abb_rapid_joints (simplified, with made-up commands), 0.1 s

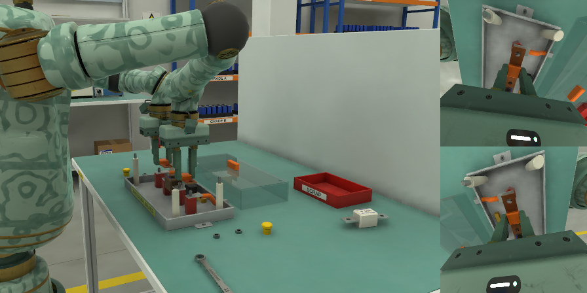R joints 114 24 -117 116 115 -77 20, 407 -85 95, 0 0 -100, -100 1 0, 25. L joints 86 27 -87 115 115 -112 34, 406 72 95, 0 0 -100, 100 0 0, 25. Torso joints 286. Base. Camera 23 -1006 392, 45 86 -22, 89 -46 0
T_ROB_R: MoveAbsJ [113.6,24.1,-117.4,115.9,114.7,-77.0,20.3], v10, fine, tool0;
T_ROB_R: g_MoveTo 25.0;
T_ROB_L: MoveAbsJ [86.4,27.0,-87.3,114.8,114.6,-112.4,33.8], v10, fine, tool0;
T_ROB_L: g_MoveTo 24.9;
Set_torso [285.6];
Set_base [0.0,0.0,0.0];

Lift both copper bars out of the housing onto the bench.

T_ROB_R: MoveAbsJ [116.1,25.1,-116.5,116.8,117.8,-78.4,19.8], v100, fine, tool0;
T_ROB_R: g_MoveTo 0.5;
T_ROB_L: MoveAbsJ [89.2,27.4,-87.0,115.8,117.9,-113.0,34.8], v150, fine, tool0;
T_ROB_L: g_MoveTo 0.4;
